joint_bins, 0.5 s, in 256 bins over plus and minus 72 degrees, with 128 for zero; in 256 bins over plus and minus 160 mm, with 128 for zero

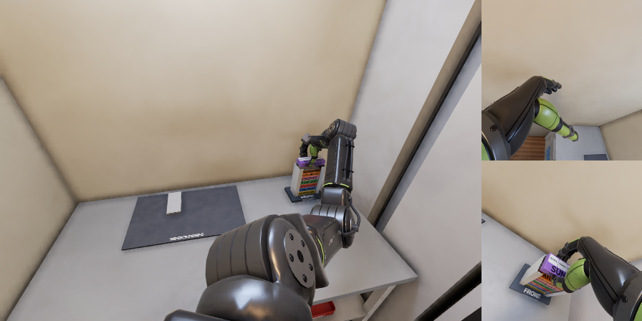R joints -40 42 115 68 46 -78 -27, -93 -824 991, 4 -11 -99, 38 -92 12, 34, tips 15 19 124, 25 67 125, 8 68 125, -10 43 56, -22 42 51. L joints 136 22 -61 77 81 -103 116, 432 44 1546, 43 -68 -59, -80 -59 10, 96, tips 15 12 123, 21 -106 124, 4 -106 125, -13 -107 122, -28 -104 102. Torso joints 459. Base. Head -79 33. Camera 36 -90 1448, 16 -82 -55, -98 -19 0

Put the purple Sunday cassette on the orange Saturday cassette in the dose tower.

128 129 124 128 123 129 132 50 129 129 128 128 128 128 127 127 128 128 128 128 128 128 128 128 128 128 128 128 128 128 255 128 128 128 128 128 128 128 128 128 128 128 128 128 128 128 128 128 128 128 128 128
